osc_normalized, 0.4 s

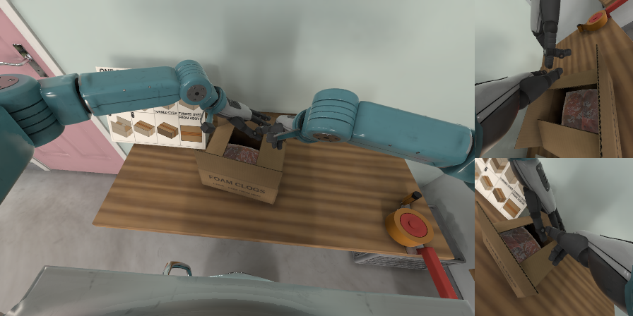R 440 -79 1052, -8 10 -99, 99 11 -6, 0, tips 68 88 87, 22 59 116, 6 62 124. L 506 35 1029, 3 6 -100, -48 88 4, 47, tips 69 -88 86, 34 -143 97, 6 -157 97. Base. Head 4 54. Camera 109 5 1462, 59 4 -81, 7 -100 0

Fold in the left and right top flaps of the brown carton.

[-0.253, 0.044, 0.011, -0.075, -0.069, 0.062, 1.00, 0.000, 0.000, 0.000, 0.000, 0.000, 0.000, 0.000, 0.000, 0.000, 0.026, -0.101, -0.006, 0.010, -0.121, -0.416, 0.02, 0.000, 0.000, 0.000, 0.000, 0.000, 0.000, 0.000, 0.000, 0.000, 0.000, 0.000, 0.000, 0.000, 0.000]
